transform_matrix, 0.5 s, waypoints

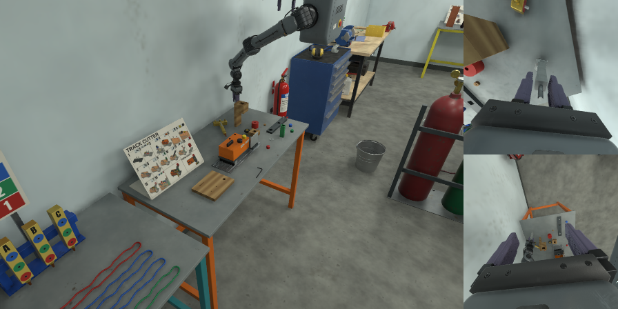R 340 -218 728, 0 0 -100, -100 0 0, 94. L 521 157 131, 0 1 -100, 85 -53 -1, 33. Base. Camera -602 1913 1079, 46 -68 -57, -84 -55 -1
right matrix: -0.002 -1.000 0.003 0.340 -1.000 0.002 0.000 -0.218 0.000 -0.003 -1.000 0.728; gripper: 0.094
left matrix: 0.529 0.849 -0.003 0.521 0.849 -0.529 0.005 0.157 0.003 -0.005 -1.000 0.131; gripper: 0.033
base: 0.000 0.000 0.000

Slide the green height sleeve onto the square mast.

left matrix: 0.528 0.849 -0.002 0.521 0.849 -0.528 0.006 0.158 0.004 -0.005 -1.000 0.131; gripper: 0.000
